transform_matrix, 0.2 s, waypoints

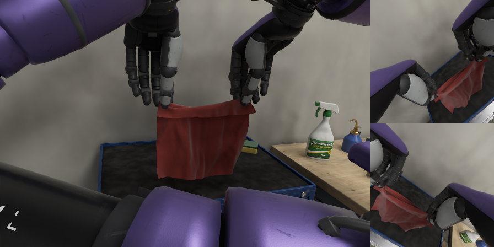R 634 168 283, 1 4 -100, 100 1 1, 0, tips 26 72 215, 37 95 219, 7 91 217, -22 90 213, -48 94 191. L 637 402 283, 1 -4 -100, -99 12 -1, 0, tips 26 -73 216, 37 -95 220, 7 -92 217, -22 -89 213, -48 -93 191. Camera 12 541 431, 90 -29 -32, -29 -96 5
right matrix: -0.007 1.000 0.005 0.634 0.999 0.007 0.036 0.168 0.036 0.006 -0.999 0.283; gripper: 0.000; thumb: 0.026 0.072 0.215; index: 0.037 0.095 0.219; middle: 0.007 0.091 0.217; ring: -0.022 0.090 0.213; little: -0.048 0.094 0.191
left matrix: -0.125 -0.992 0.006 0.637 -0.991 0.125 -0.040 0.402 0.039 -0.011 -0.999 0.283; gripper: 0.000; thumb: 0.026 -0.073 0.216; index: 0.037 -0.095 0.220; middle: 0.007 -0.092 0.217; ring: -0.022 -0.089 0.213; little: -0.048 -0.093 0.191

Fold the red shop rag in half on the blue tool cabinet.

right matrix: -0.019 1.000 0.008 0.630 0.999 0.019 0.033 0.163 0.033 0.008 -0.999 0.323; thumb: 0.029 0.090 0.209; index: 0.036 0.082 0.215; middle: 0.007 0.090 0.216; ring: -0.022 0.091 0.213; little: -0.048 0.095 0.191
left matrix: -0.123 -0.992 -0.005 0.631 -0.992 0.124 -0.030 0.398 0.031 0.002 -1.000 0.323; thumb: 0.029 -0.092 0.209; index: 0.036 -0.081 0.215; middle: 0.007 -0.090 0.216
